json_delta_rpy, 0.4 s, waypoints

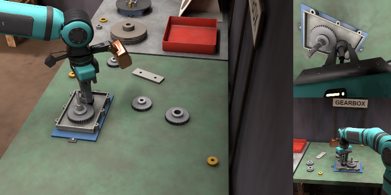R 605 -127 892, 0 0 -100, 4 100 0, 34. Camera 379 -986 1563, 35 70 -62, 89 -46 -1

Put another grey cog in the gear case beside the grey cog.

{"arm": {"position": {"x": -0.3, "y": -0.2, "z": -9.8}, "grip": 0.22}}
